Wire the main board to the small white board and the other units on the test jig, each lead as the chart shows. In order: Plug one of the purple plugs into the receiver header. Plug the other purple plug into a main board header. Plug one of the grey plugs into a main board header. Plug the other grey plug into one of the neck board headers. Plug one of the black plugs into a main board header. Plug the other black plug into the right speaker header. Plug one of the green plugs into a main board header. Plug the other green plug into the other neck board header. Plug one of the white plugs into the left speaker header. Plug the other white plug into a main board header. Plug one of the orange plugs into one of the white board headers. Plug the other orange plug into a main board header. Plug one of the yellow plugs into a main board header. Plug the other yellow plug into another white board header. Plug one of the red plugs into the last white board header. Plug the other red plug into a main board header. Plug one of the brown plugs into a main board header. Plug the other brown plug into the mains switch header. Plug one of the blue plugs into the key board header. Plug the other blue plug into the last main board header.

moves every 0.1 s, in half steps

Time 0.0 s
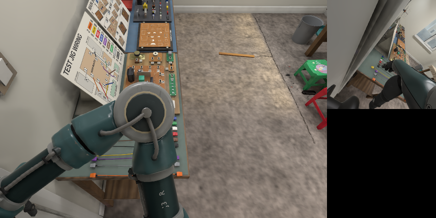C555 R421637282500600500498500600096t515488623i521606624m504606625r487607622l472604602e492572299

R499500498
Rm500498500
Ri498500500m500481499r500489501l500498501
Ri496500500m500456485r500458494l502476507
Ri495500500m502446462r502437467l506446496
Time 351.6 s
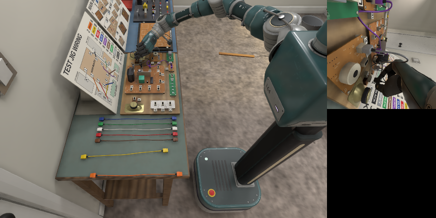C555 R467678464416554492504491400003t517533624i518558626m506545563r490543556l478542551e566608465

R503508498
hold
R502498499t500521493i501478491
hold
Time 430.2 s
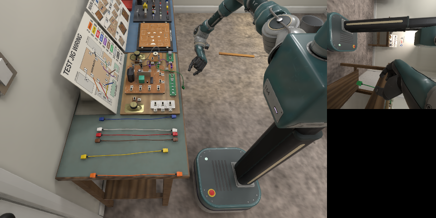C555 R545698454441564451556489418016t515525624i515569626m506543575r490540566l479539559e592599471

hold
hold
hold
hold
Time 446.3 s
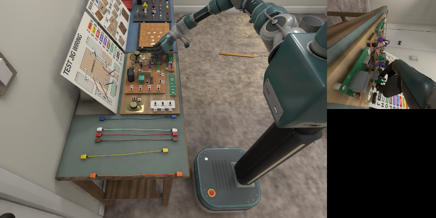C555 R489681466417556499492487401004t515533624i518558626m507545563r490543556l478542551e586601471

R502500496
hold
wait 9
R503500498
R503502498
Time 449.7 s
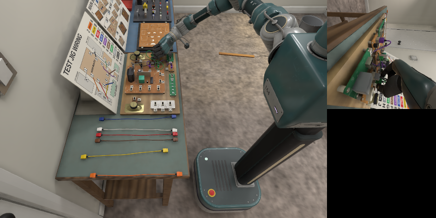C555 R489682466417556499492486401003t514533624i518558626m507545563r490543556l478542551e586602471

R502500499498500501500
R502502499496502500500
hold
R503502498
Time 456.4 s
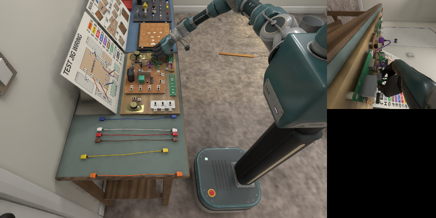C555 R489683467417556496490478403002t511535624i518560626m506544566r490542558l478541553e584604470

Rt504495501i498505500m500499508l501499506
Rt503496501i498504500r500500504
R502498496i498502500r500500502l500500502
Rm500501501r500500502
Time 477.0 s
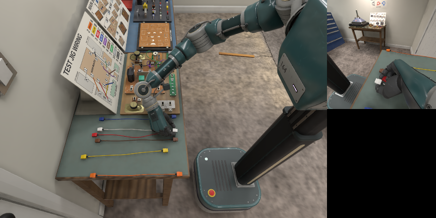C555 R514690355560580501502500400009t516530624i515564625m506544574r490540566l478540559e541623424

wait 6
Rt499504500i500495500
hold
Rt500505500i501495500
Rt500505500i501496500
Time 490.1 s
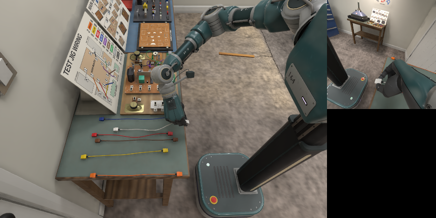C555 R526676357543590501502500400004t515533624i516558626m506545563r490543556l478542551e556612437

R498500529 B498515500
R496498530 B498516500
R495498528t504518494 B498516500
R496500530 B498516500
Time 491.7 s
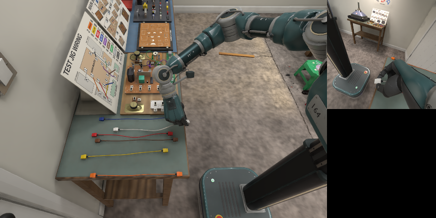C555 R526676357543590501502500400003t514534624i520558626m506545563r490543556l478542551e566605419

R499500514 B499509500
R501500513 B499507500
R502498511t505518494 B499506499
R501498509 B499505500
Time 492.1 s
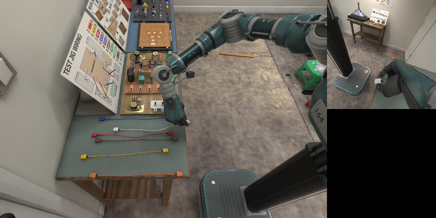C555 R526676357543590501502500400003t514534624i520558626m506545563r490543556l478542551e568605416

R500500504 B499504500
R500500500t506518494
hold
hold
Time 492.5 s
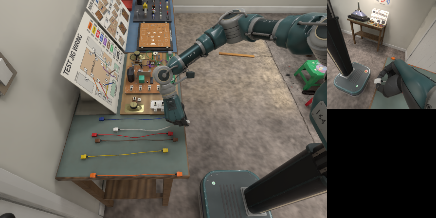C555 R526676356543590501502500400003t516533624i520558626m506545563r490543556l478542551e568605415

hold
hold
R501492497t505519494i499480491
R498484497499500503500
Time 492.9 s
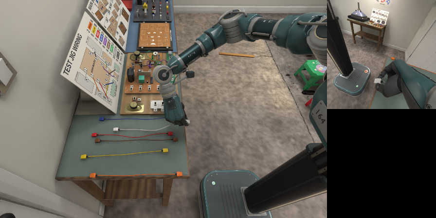C555 R525675356543590501502500400004t517533624i517558626m506545563r490543556l478542551e568604416

R495476499500500504500
R490472499500500507500t503519493i503483493
R486464499500500507500
R481458499500500507500t500520493
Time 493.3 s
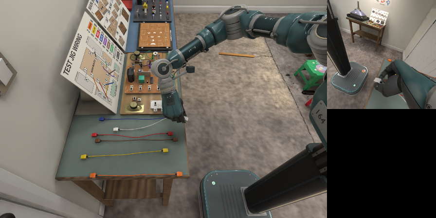C555 R522668357538592501502500400004t521533624i517558626m506545563r490543556l478542551e568602417

R474452499501500509500
R471446498501500509500t498518494i502481493
R467438496499500510500
R463434496500500512500
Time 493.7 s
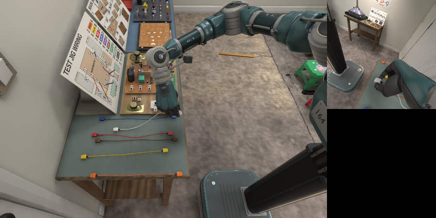C555 R515656356531595500502500400004t520533624i516558626m506545563r490543556l478542551e567598418

R459434496500500512500
R456438495500500512500
R449440495500500512500
R447442496501500509500t498518494
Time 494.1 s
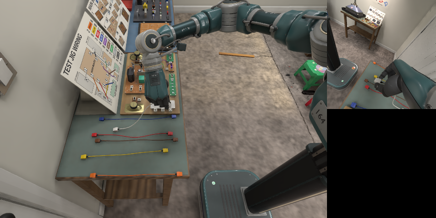C555 R503643356523597500502500400004t519533624i516558626m506545563r490543556l478542551e562595417

R445446497501500509500
R445446497500500512500
R443448498500500512500
R443450498500500512500
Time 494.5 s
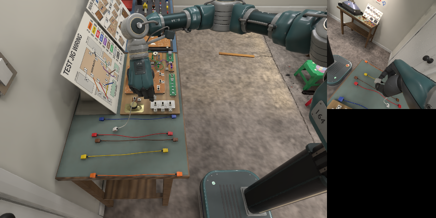C555 R490632356515599500502500400004t517533624i516558626m506545563r490543556l478542551e554592412

R442450496500500512500
R442450496501500513500
R449452499502500515500
R460454502500500516500
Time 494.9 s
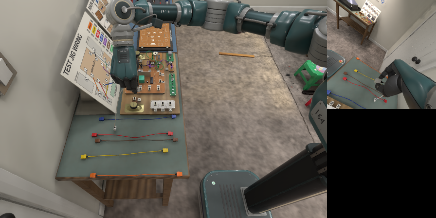C555 R478621356505600500502500400004t517533624i516558626m506545563r490543556l478542551e547589407

R475456505499500519500
R488458507501500518500
R503462512501500518500
R516466516499500519500t499518494i504480492
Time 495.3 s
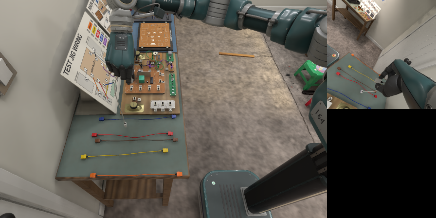C555 R475613359492600500502500400004t517533624i516558626m506545563r490543556l478542551e547585409

R530470524499500519500
R541472527499500519500
R554478529499500519500
R566486531498500517500t505518494
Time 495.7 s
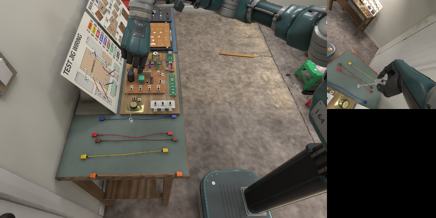C555 R484607365477597500502500400003t512534624i520558626m506545563r490543556l478542551e560583419

R572490537500500516500
R573496539500500516500t507518494
R574500536499500514500
R574502536499500514500
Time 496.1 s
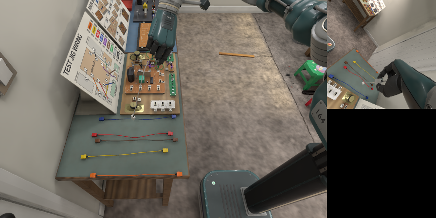C555 R500607374465594500501500400003t513533624i520558626m506545563r490543556l478542551e582577428

R572504537499498514500t507518494i499480491
R575506538499498514500
R575508538499500514500i502481492
R574512536499500514500e607428485
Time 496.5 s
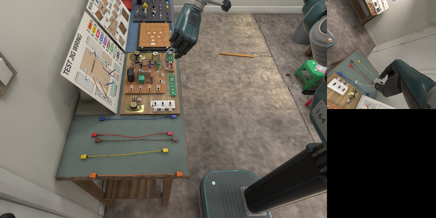C555 R515608383455589499502500400004t519532625i516557626m506545563r490543556l478542551e608559430

R572516532499500514500t500519494i503482493
R566520531499500514500
R562528531499500514500
R556536530500500516500t499519493
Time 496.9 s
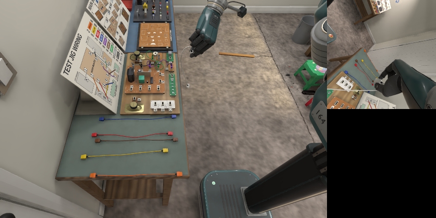C555 R529614390445583499501499400004t519533625i516558626m506545563r490543556l478542551e627550425

R550544527502500515500
R544548521501498513500
R535550517501498513500e538526490
R528548512500500512500
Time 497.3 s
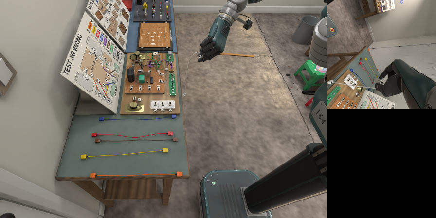C555 R538624395436577499502500400004t518533624i516558626m506545563r490543556l478542551e639552421

R523546508500500512500
R518544503501500509500t499518494i504481492
R512538500501500506500
R505532501501500506500
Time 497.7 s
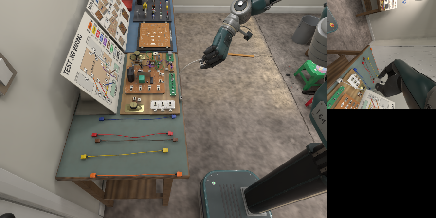C555 R541633396431572499502500400004t516533624i520557626m506545563r490543556l478542551e642556420

R504524500
R502516499499500503500
R501508497t505518494
hold
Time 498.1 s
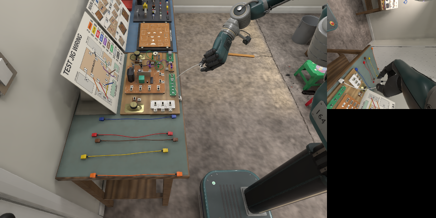C555 R541636396429571499502500400003t514533624i520557626m506545563r490543556l478542551e642559420

hold
hold
Rt506518494
hold
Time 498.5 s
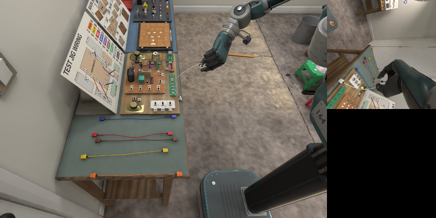C555 R541636396429571499502500400003t515533624i520557626m506545563r490543556l478542551e642559420

R498500497
hold
hold
Rt505519494
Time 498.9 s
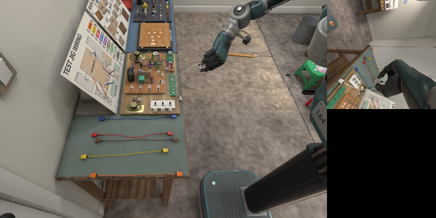C555 R541636396429571499502500400004t516533625i520557626m506545563r490543556l478542551e642559420

hold
Rt505517494i499483493
Rt504515495i498485494
Rt503513496i498488495
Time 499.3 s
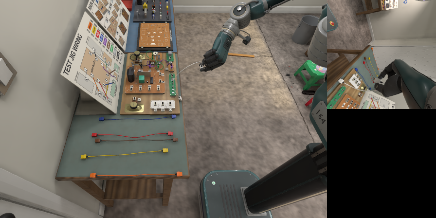C555 R541636396429571499502500400004t520532625i517557626m506545563r490543556l478542551e642559420

Rt500512496i499490496
Rt498510497i501492497
hold
Rt498509497
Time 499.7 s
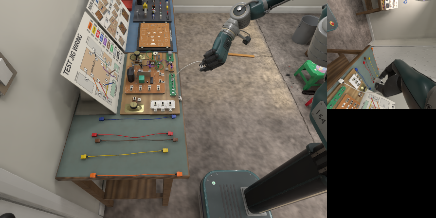C555 R541636396429571499502500400004t519533624i516559626m506545563r490543556l478542551e642559420

hold
Rt499508498
Ri501492498
R498500497t499508498m500500501
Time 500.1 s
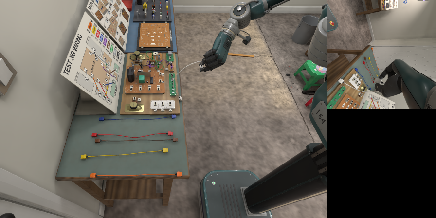C555 R541636396429571499502500400005t518532624i516559626m506545563r490543556l478542551e642559420

R495504499
R492508498
R487512498501500502500r500500501
R484518500
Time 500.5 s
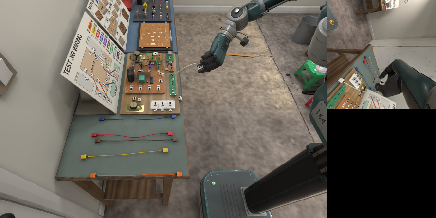C555 R539638396429570499502500400005t517532624i516559626m506545564r490542557l478542551e640560422

R479522500t500507498
R477526500501500502500
R473530502
R469532502503498501500
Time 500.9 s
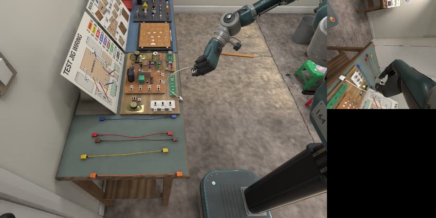C555 R533644397428570499502500400005t517532624i516559626m506545564r490542557l478542551e634563425

R464532502504496502500
R462528501504496502500
R461526500504496502500
R462526499504496502500t499508498l500500501
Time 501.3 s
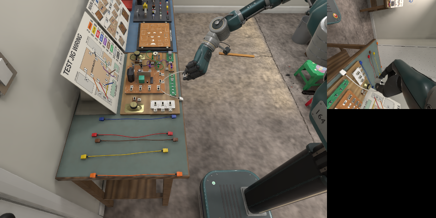C555 R525651398427568498505503400005t517532624i516559626m506545564r490542557l478542551e623567428

R461524500505494504500
R461524500506494503500
R459524501505494501500
R459524501505494501500
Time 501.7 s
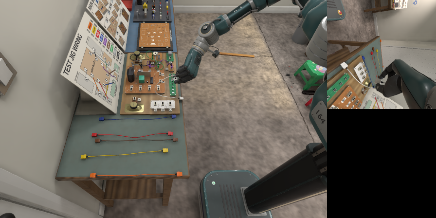C555 R516657398426567497510507401005t516532624i516559626m506545564r490543557l478542552e612570431

R459522501505494504500
R459520501504496502500
R459518501504496502500
R461520500504496502500
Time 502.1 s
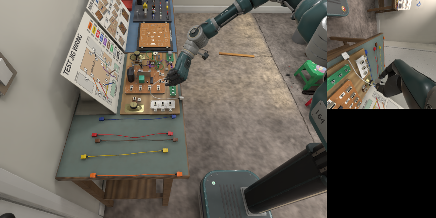C555 R506661399425566496514510401005t516532624i516559626m506545564r490543557l478542552e600573431

R460520498
R457518497503498501500
R456516500
R456516500e443506489
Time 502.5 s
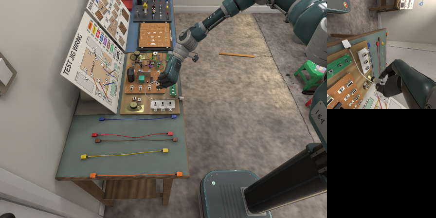C555 R496666399425566496515511402005t516532624i516559626m506545564r490543557l478542552e588575430

R458516499
R458514499
R459516501
R459516501
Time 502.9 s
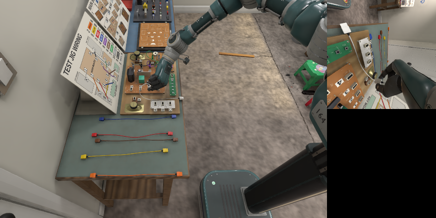C555 R486670399425566496515511402005t516532624i516559626m506545564r490543557l478542552e577577427

R461518500
R460516498
R461518500t499507498
R462518501
